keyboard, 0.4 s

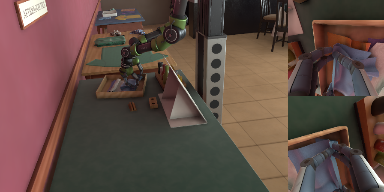R -80 693 1829, 36 93 -4, 91 -36 -20, 0, tips 0 -14 144, 12 -2 144, -12 -3 145. L -115 697 1642, 36 93 -4, -93 36 11, 0, tips 0 -1 143, 12 -16 144, -12 -11 147. Base. Camera 743, -3 42 90, 100 7 0

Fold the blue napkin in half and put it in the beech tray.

R> a14 r35 s3 q2 j5 L> a9 r36 s3 i1 q2 j5
